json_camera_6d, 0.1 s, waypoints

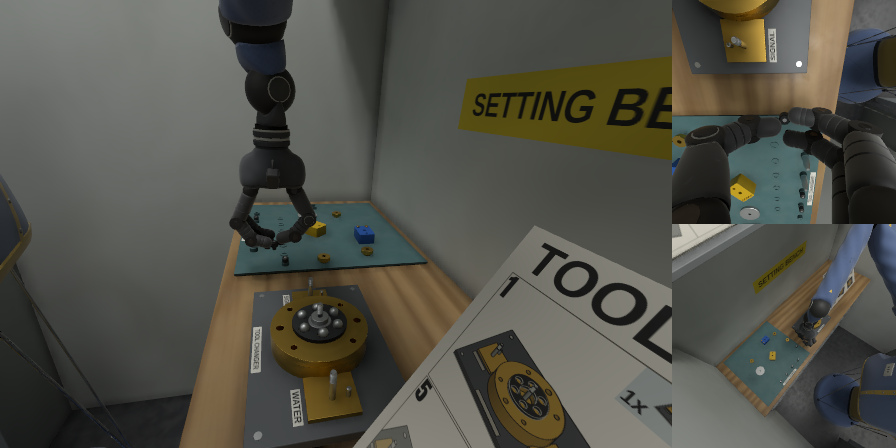R -115 35 570, -5 93 37, -99 0 -14, 4, tips 0 -15 159, 15 14 161, -15 10 159. Camera 328, 5 -93 -37
{"arm": {"position": [-0.115, 0.035, 0.570], "rotation": [0.135, 0.377, -0.916, -0.989, 0.004, -0.145], "gripper": 0.004, "thumb": [0.000, -0.015, 0.159], "index": [0.015, 0.014, 0.161], "middle": [-0.015, 0.010, 0.159]}}

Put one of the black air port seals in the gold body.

{"arm": {"position": [-0.106, 0.043, 0.543], "rotation": [0.188, 0.368, -0.911, -0.981, 0.024, -0.192], "gripper": 0.001, "thumb": [0.000, -0.013, 0.157], "index": [0.015, 0.011, 0.159], "middle": [-0.015, 0.009, 0.160]}}
